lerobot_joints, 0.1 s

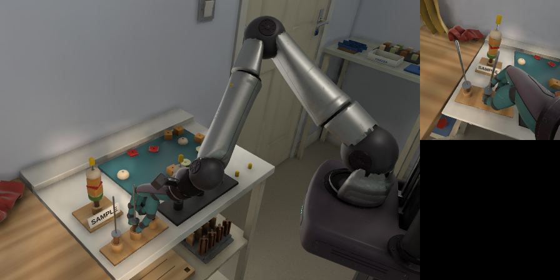R joints 17 62 55 119 -135 54 157, 516 228 52, 18 43 -89, 93 -38 0, 8, tips 15 30 125, 16 62 126, 6 44 74, -10 40 66, -21 39 59. Torso joints 680. Camera 158 738 710, 29 -78 -55, -91 -40 9
{"j1.pos": 17.3, "j2.pos": 61.7, "j3.pos": 55.5, "j4.pos": 118.6, "j5.pos": -134.9, "j6.pos": 54.5, "j7.pos": 157.2, "grip.pos": 8, "thumb_x.pos": 15.3, "thumb_y.pos": 30.1, "thumb_z.pos": 125.0, "index_x.pos": 15.8, "index_y.pos": 61.5, "index_z.pos": 125.8, "middle_x.pos": 6.4, "middle_y.pos": 43.7, "middle_z.pos": 74.0, "ring_x.pos": -10.0, "ring_y.pos": 40.1, "ring_z.pos": 65.9, "little_x.pos": -21.2, "little_y.pos": 39.5, "little_z.pos": 59.2, "t1.pos": 679.8}

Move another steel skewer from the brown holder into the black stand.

{"j1.pos": 17.3, "j2.pos": 61.7, "j3.pos": 55.5, "j4.pos": 118.7, "j5.pos": -134.9, "j6.pos": 54.4, "j7.pos": 157.2, "grip.pos": 0, "thumb_x.pos": 15.3, "thumb_y.pos": 36.1, "thumb_z.pos": 124.9, "index_x.pos": 16.7, "index_y.pos": 55.5, "index_z.pos": 125.9, "middle_x.pos": 6.3, "middle_y.pos": 43.9, "middle_z.pos": 73.9, "ring_x.pos": -10.1, "ring_y.pos": 40.3, "ring_z.pos": 65.5, "little_x.pos": -20.9, "little_y.pos": 39.5, "little_z.pos": 59.2, "t1.pos": 679.8}
